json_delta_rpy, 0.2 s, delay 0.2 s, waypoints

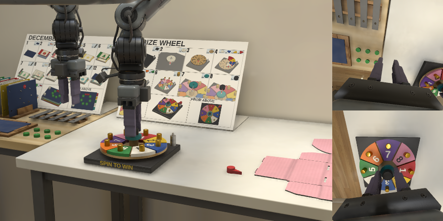R 269 1 77, 0 0 -100, 98 19 0, 37. L 379 270 111, 0 0 -100, -2 -100 0, 29. Base. Camera -765 -542 421, 89 39 -24, 40 -92 -1

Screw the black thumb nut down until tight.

{"right": {"position": {"x": 0.0, "y": 0.1, "z": 0.7}, "rotation": {"roll": 0.0, "pitch": 0.0, "yaw": 54.2}, "grip": 0.34}, "left": {"position": {"x": -0.9, "y": -0.1, "z": -0.4}, "rotation": {"roll": 0.1, "pitch": -0.1, "yaw": 0.4}}, "base": {"forward": 0.6, "left": -0.4, "turn_left": 0.0}}
